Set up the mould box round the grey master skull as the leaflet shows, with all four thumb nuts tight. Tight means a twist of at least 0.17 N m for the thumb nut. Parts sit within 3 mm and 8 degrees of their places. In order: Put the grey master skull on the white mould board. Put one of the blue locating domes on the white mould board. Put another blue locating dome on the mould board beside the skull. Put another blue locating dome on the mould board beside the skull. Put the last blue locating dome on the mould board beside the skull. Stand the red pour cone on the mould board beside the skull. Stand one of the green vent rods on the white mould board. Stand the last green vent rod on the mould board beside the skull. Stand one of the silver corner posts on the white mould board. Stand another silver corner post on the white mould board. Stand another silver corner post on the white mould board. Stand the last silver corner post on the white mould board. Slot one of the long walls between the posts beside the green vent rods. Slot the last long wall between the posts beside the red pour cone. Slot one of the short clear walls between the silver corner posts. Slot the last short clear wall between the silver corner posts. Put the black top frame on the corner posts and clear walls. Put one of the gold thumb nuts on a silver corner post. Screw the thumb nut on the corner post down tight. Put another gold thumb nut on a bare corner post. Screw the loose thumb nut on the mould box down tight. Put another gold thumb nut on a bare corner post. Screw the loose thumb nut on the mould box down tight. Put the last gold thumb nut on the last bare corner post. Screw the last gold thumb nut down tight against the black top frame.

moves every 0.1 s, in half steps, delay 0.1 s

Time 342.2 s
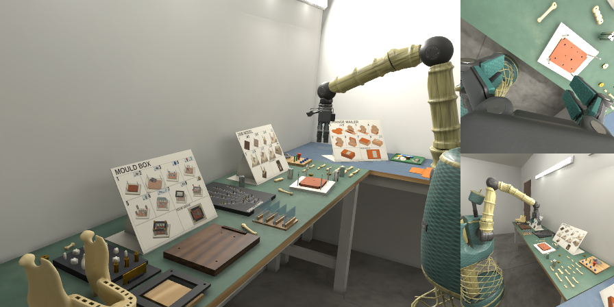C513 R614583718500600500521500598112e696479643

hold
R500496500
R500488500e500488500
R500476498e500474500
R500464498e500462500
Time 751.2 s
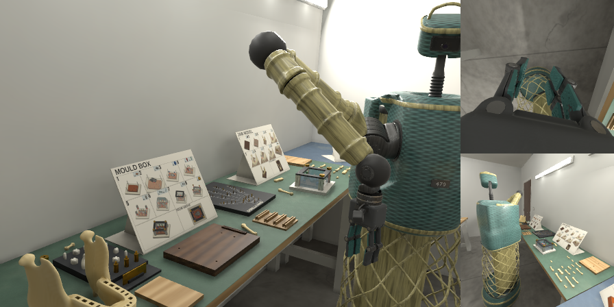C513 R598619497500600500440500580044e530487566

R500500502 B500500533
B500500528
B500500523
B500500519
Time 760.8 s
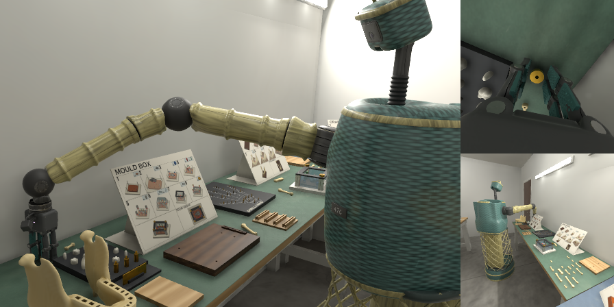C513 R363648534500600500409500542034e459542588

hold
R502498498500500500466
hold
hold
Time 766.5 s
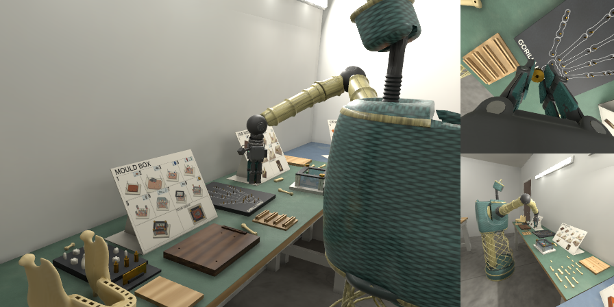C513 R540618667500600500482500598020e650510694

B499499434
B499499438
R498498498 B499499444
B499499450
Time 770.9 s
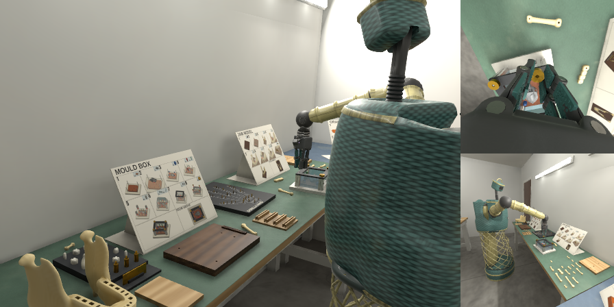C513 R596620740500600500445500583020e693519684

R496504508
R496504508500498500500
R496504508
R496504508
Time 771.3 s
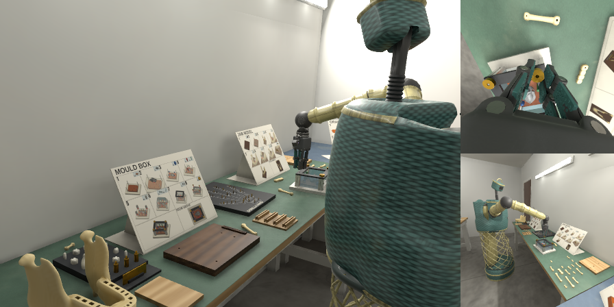C513 R595621742500600500444500583020e691520685

R496506508500498502500
R498506504
R500508500500500500500
R500510498
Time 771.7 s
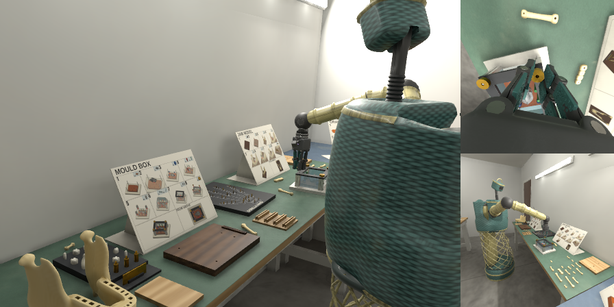C513 R595623743500600500443500582020e690521685

R498510498
R498510498
R500512498
R500512498
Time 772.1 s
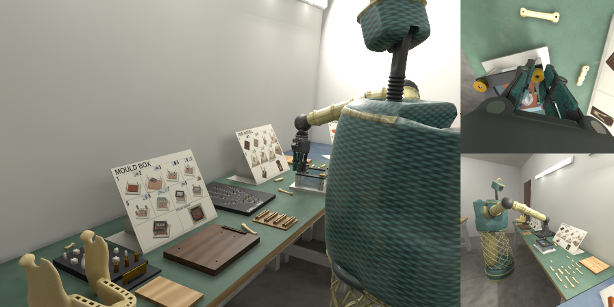C513 R595625743500600500444500583020e689521686

R500510498
hold
R498500500
hold
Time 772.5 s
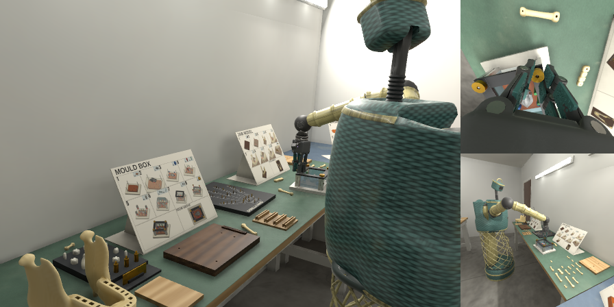C513 R595626743500600500443500582020e689522686

R498500498
hold
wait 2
R500500498500508500500
R500500498500544500500
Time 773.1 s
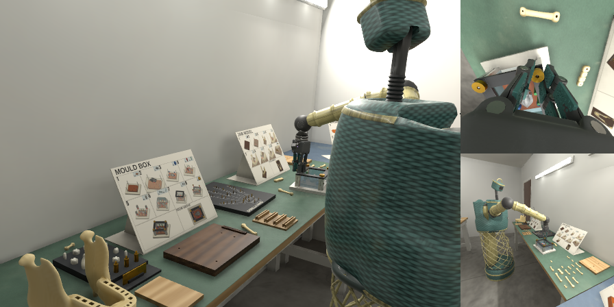C513 R595626743500600500445500584020e689521686

R498502498500584500500e490484498
R498502498500602500500
R498504498500604500500e484478496
R498504498500606500500
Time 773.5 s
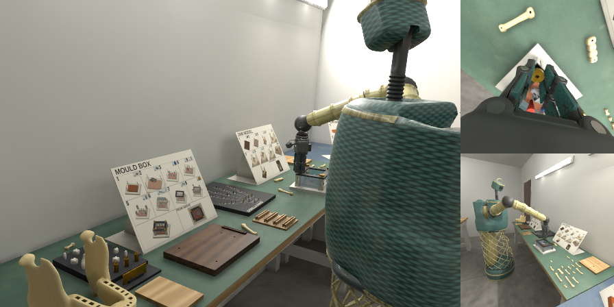C513 R595626743500600500512500599020e686517685

R498504498500606500500e482480496
R498504498498604500500
R498504498498604500500e478476496
R498504498500604500500
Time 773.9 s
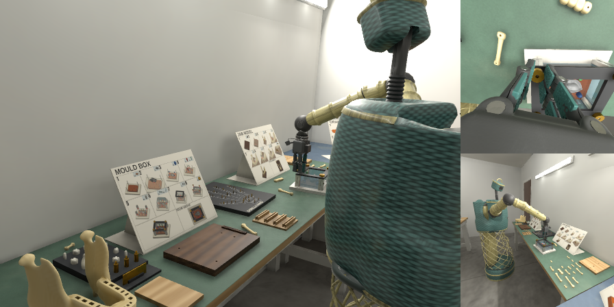C513 R595626743499600500573500568020e683513684

R498504498500606500500e472472494
R498504498498604500500
R498504498498604500500e468470492
R498504498500604498500e464470492
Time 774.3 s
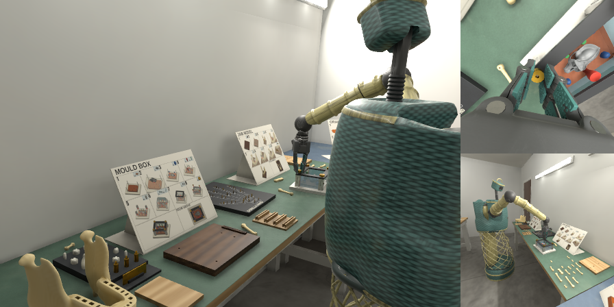C513 R595626743499600500599501486020e676505682

R498504498500606498500
R498504498498606500500
R498504496500606500500e454466486
R498504496500604498500
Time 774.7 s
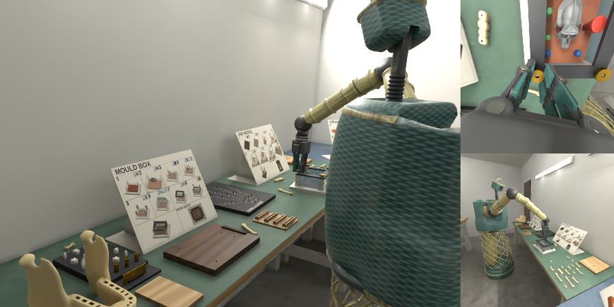C513 R595626743500600500559501419020e667497679

R498504496498604500500e446468486
R498504496498604500500e444470484
R498506496498606498500e440472484
R498506496498606498500
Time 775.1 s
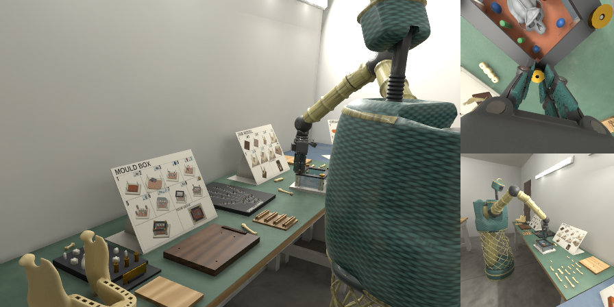C513 R595626744499600500483500401020e655490676

R496506496500596500500e438476482
R496506496500560498500
R498506496498522498500
R498504496498504500500
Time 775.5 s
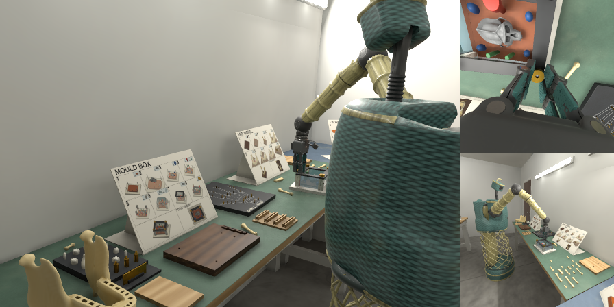C513 R595626744500600500440500420020e647486673

hold
R500500500500500500500
hold
hold
hold
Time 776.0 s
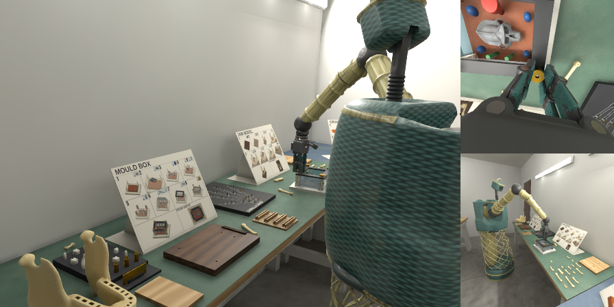C513 R595626744500600500440500420020e646486673

R498502498500498500514
R496504496500490500511e488498498
R496504496500458500500e500502502
R498498498500424500500
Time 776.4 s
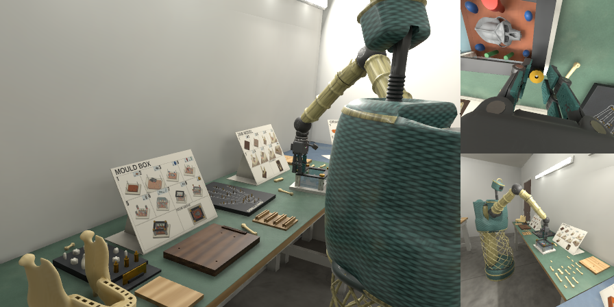C513 R594627743500600500446500416031e645486673

R502496498500406500500
R502498500500398500500e564528520
R500498500500394500500
R500498500500392500500e564538522
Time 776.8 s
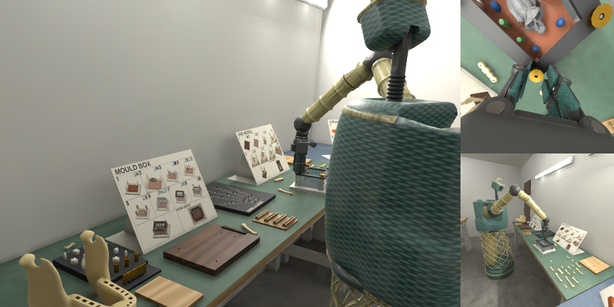C513 R595626743500600500515500401031e655490675

R500498498500392500500
R500500498498392500500
R498500500498392500500e550542518
R498500500500394502500
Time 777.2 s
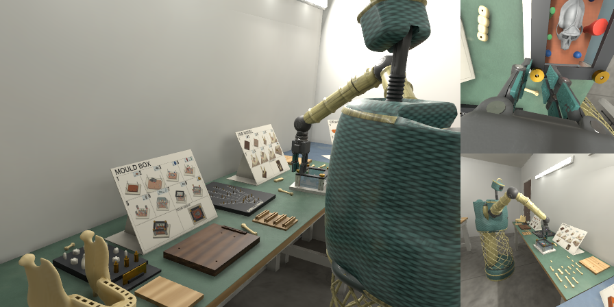C513 R594626743500600500588499453031e670500680

R502500500500392502500e544536512
R500498498500392500500e538536512
R498498498500392500500
R498500500500392500500e530536510
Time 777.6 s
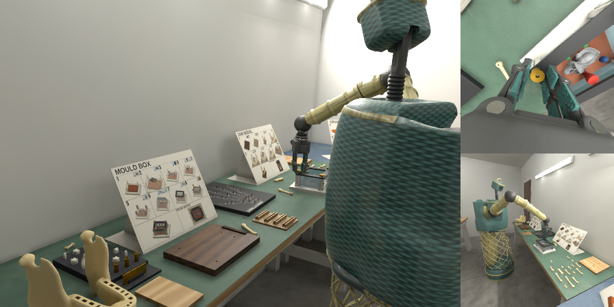C513 R595626743500600500597500523031e677506682

R500500500500394500500
R502500498500398500500e526530506
R500498498500398502500
R498498498500396500500e522528506
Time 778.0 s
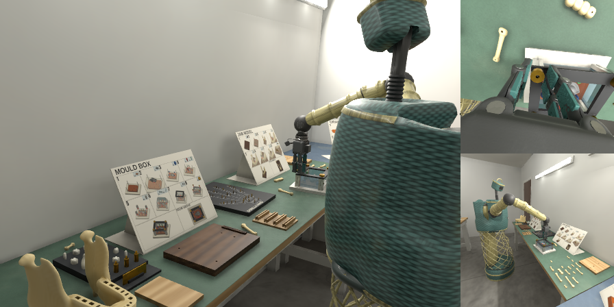C513 R595626743500600500551500586031e683513684

R498500500500398500500
R500500500500398500500
R498498498500398502500e516524504
R500500498500396500500
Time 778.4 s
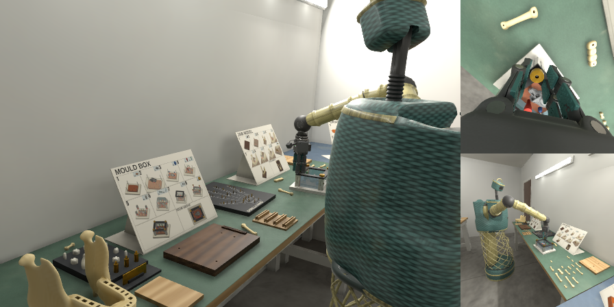C513 R594626743500600500476500597031e686518685

R500500498500396500500e512522504
R498498498500398502500
R500500498500398500500e514520502
R500498500502398500500
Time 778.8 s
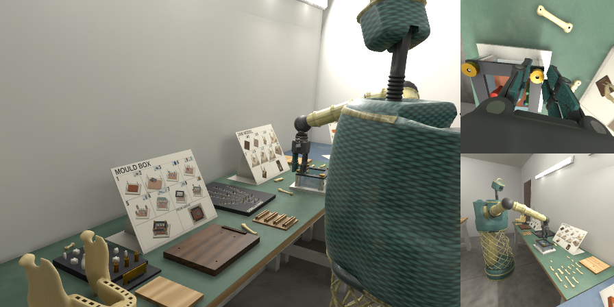C513 R595626743500600499414500552031e689522686

R500500500500396500500
R498500498500396500500e510518502
R498498498500404500500
R500498500500442500500
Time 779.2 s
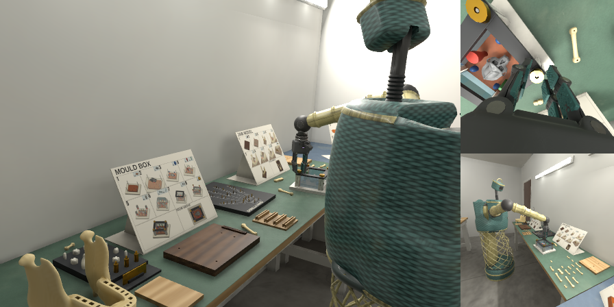C513 R595626743500600500405500468031e691527687

R500498500500480500500
hold
hold
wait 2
R500500498
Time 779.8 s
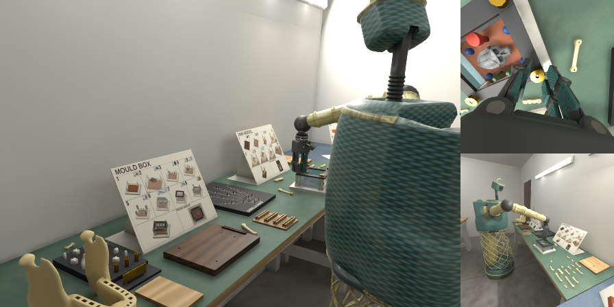C513 R595626743500600500408500460031e692527687

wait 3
R500498498500502500469
R500498498500510500500
R500500498500544500500e504498498
R500500498500582500500
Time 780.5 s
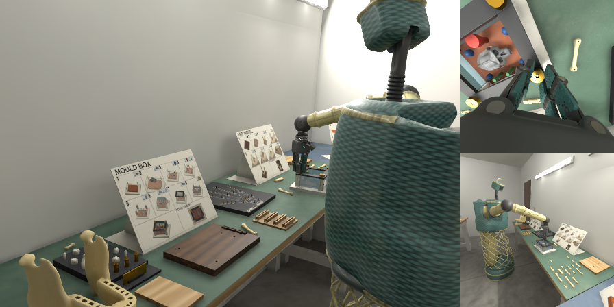C513 R595626743500600500406500467020e692527687

R498500498500600500500e472448492
R500500498500604500500e456426488
R500500498500604498500
R500500498500604498500
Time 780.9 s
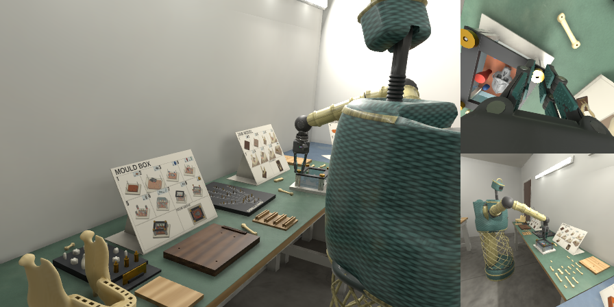C513 R595626743499600500405499531020e687518685

R500500498500604498500e476470494
R500500498500604498500
R500500498500606498500
R500500498498608500500e472470492
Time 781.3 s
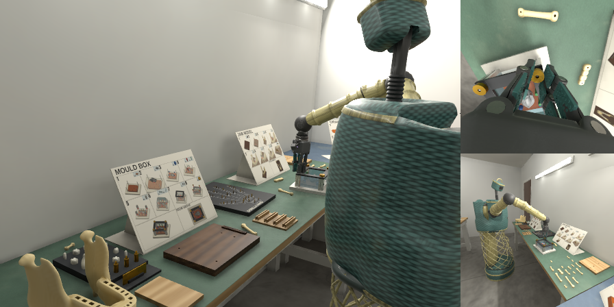C513 R595626743499600500465500594020e680508683

R500500498498608500500e472472492
R500500498498608498500
R498500498500610498500e460464490
R498500498500610498500
